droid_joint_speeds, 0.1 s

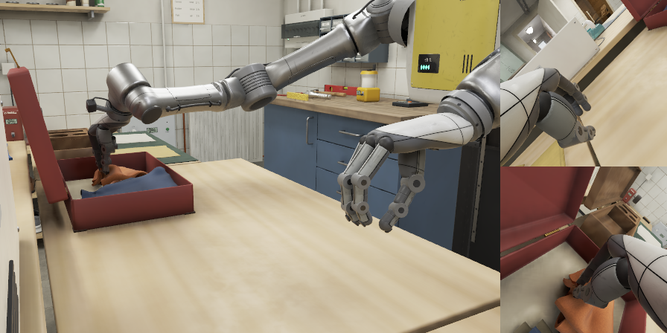R joints 53 34 -42 61 20 -91 95, 794 -401 53, 3 0 -100, 36 -93 1, 0, tips 16 38 135, 18 55 135, 7 48 67, -11 47 60. L joints 78 88 -124 135 -20 -50 116, 533 312 123, 34 2 -94, -93 18 -33, 26, tips 15 -30 134, 25 -72 135, 6 -72 135, -11 -72 132. Torso joints 712. Base. Camera 867 747 311, -36 -90 -23, -93 37 -1

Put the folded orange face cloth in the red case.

[0.00, -0.05, -0.02, -0.08, -0.02, 0.06, 0.02, 1.00, 0.000, 0.000, 0.000, 0.000, 0.000, 0.000, 0.000, 0.000, 0.000, 0.000, 0.000, 0.000, 0.00, 0.00, 0.00, 0.00, 0.00, 0.00, 0.00, 0.75, 0.000, 0.000, 0.000, 0.000, 0.000, 0.000, 0.000, 0.000, 0.000, 0.000, 0.000, 0.000, 0.000, 0.000, 0.000, 0.00]
